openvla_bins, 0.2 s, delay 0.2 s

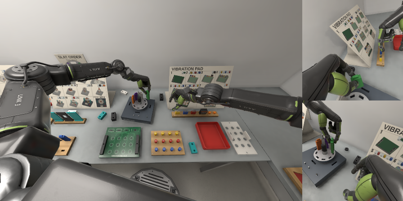R 120 23 573, -41 65 63, -18 -74 65, 28, tips 15 17 124, 15 77 125, 6 43 74, -10 40 66, -21 39 59. L -27 -55 631, 28 82 51, -80 49 -35, 0, tips 15 -39 124, 16 -58 125, 7 -45 63, -10 -42 56, -22 -42 51. Base. Camera 610, 0 -66 -75

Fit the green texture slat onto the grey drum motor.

128 128 128 128 128 128 74 128 128 128 128 128 128 128 128 128 128 128 128 128 128 128 119 128 137 128 128 128 0 128 128 128 128 128 128 128 128 128 128 128 128 128 128 128 128 128 128
